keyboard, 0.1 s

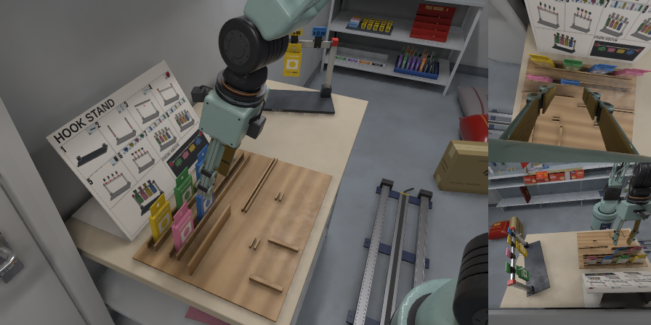R -61 533 578, -23 97 10, 42 0 91, 74. Base. Camera 1529, 1 64 76, 100 -1 0

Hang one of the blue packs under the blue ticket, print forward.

> a2 f9 w1
